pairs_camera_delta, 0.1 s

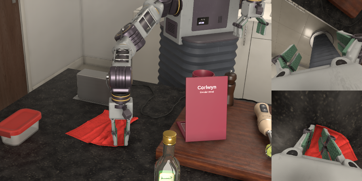R -53 168 1416, -2 93 37, -100 0 -4, 24. L 496 -242 1742, -2 91 42, -92 15 -36, 112. Camera 761, 2 -91 -41

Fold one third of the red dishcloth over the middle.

R: position x=+0 y=+1 z=+0 rotation rx=+0.1 ry=+0.0 rz=+0.0 grip=-10 | L: position x=+0 y=+0 z=+0 rotation rx=-0.1 ry=+0.0 rz=+0.0
